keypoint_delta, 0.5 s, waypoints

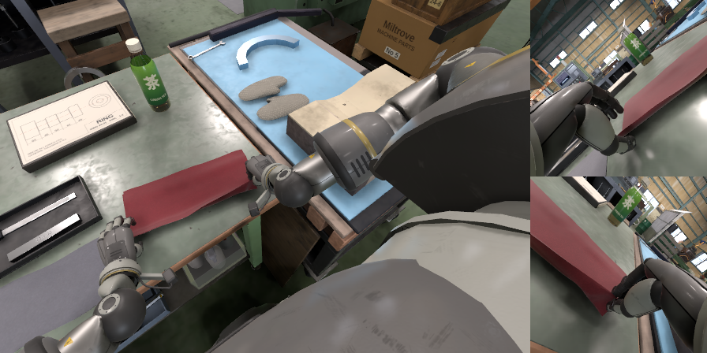R -28 542 340, -12 97 20, -50 -24 83, 0, tips 13 32 105, 18 42 106, 4 43 106, -10 38 102, -24 39 92. L -292 540 193, -23 85 48, 37 53 -76, 37, tips 13 -15 104, 17 -64 105, 3 -64 105, -11 -64 102, -23 -66 92. Camera 1307, 0 84 54, 100 0 0

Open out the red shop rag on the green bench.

R500500500502501496498499504t502522490i498487494m500492496r500501500l500501500 L498501504499498503502503496t500496500i500503500m500503500r500504500l500502500
